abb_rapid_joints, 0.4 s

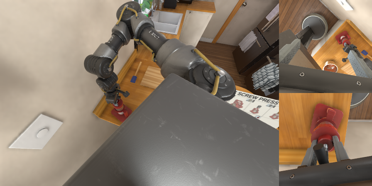R joints 97 23 -112 129 -71 -7 159, 387 -166 1098, 0 -1 -100, -57 82 0, 33. L joints 160 17 -102 116 -61 63 -112, 309 88 1511, 0 0 -100, 74 -67 0, 110. Torso joints 947. Base. Head -49 57. Camera 96 -53 1629, 36 -41 -84, -75 -66 0
T_ROB_R: MoveAbsJ [96.6,22.7,-111.8,129.0,-71.5,-6.9,159.3], vmax, fine, tool0;
T_ROB_R: g_MoveTo 33.3;
T_ROB_L: MoveAbsJ [159.8,16.9,-101.5,116.3,-61.2,63.1,-112.5], vmax, fine, tool0;
T_ROB_L: g_MoveTo 110.0;
Set_torso [946.6];
Set_base [0.0,0.0,0.0];
Set_head [-48.7,57.2];

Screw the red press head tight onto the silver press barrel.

T_ROB_R: MoveAbsJ [96.6,22.6,-111.7,129.0,-71.5,-6.9,159.6], vmax, fine, tool0;
T_ROB_R: g_MoveTo 73.3;
Set_head [-48.6,57.2];
